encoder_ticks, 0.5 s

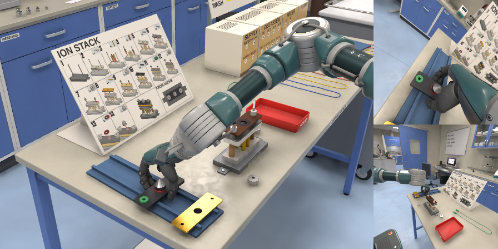R joints 91 45 -110 112 -136 70 -86, 557 -129 27, 0 1 -100, 97 -23 0, 51, tips 15 14 124, 24 79 125, 7 80 125, -10 41 62, -21 40 55. Torso joints 677. Base. Camera 167 528 636, 38 -78 -50, -90 -44 0
3083,2558,797,3318,498,2843,1073,51,15,14,124,24,79,125,7,80,125,-10,41,62,-21,40,55,677,0,0,2048

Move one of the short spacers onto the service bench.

3130,2577,801,3343,542,2858,1051,51,15,13,124,24,80,125,7,80,125,-10,41,65,-21,39,59,679,0,0,2048
